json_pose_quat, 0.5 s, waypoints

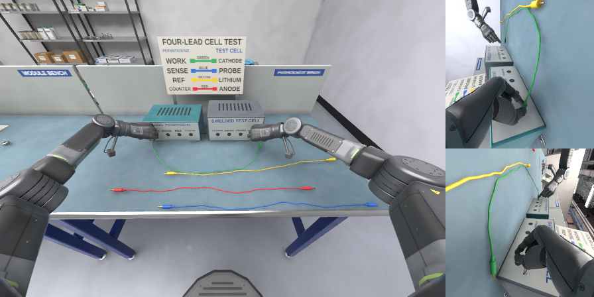R 679 -156 53, 71 6 -70, -9 100 0, 0, tips 12 41 124, 17 52 125, 6 43 74, -10 40 66, -21 39 59. L 694 344 53, 71 -4 -71, 5 100 0, 0, tips 15 -36 124, 16 -55 125, 7 -45 63, -11 -43 56, -23 -42 51. Base. Head 0 40. Camera 104 1 523, 73 0 -68, 0 -100 0
{"right": {"position": [0.679, -0.156, 0.053], "rotation": [0.384, -0.038, 0.922, 0.019], "gripper": 0.000, "thumb": [0.012, 0.041, 0.124], "index": [0.017, 0.052, 0.125], "middle": [0.006, 0.043, 0.074], "ring": [-0.010, 0.040, 0.066], "little": [-0.021, 0.039, 0.059]}, "left": {"position": [0.694, 0.344, 0.053], "rotation": [0.384, 0.024, 0.923, -0.010], "gripper": 0.000, "thumb": [0.015, -0.036, 0.124], "index": [0.016, -0.055, 0.125], "middle": [0.007, -0.045, 0.063], "ring": [-0.011, -0.043, 0.056], "little": [-0.023, -0.042, 0.051]}, "base": [0.000, 0.000, 0.000], "head": [-0.002, 0.699]}

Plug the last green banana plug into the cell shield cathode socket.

{"right": {"position": [0.679, -0.157, 0.052], "thumb": [0.017, 0.066, 0.112], "index": [0.023, 0.028, 0.113], "middle": [0.006, 0.043, 0.068], "ring": [-0.010, 0.040, 0.060], "little": [-0.020, 0.040, 0.055]}, "left": {"position": [0.694, 0.343, 0.053], "rotation": [0.384, 0.020, 0.923, -0.012], "thumb": [0.019, -0.072, 0.105], "index": [0.024, -0.019, 0.104], "middle": [0.006, -0.045, 0.062], "ring": [-0.011, -0.044, 0.054], "little": [-0.022, -0.042, 0.051]}}
